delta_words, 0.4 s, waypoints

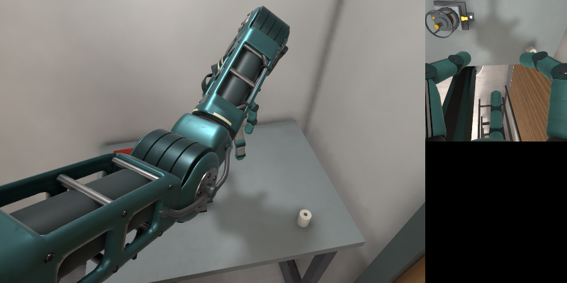R 39 447 453, 13 99 -4, 94 -14 -31, 76, tips 0 -48 153, 39 23 153, -39 23 153. Base. Camera 716, -1 71 71, 100 1 0

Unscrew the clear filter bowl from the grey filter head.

R left 86 down 56 away 8 cw 39 close 1t500502500i501500499m499500499 B500500500
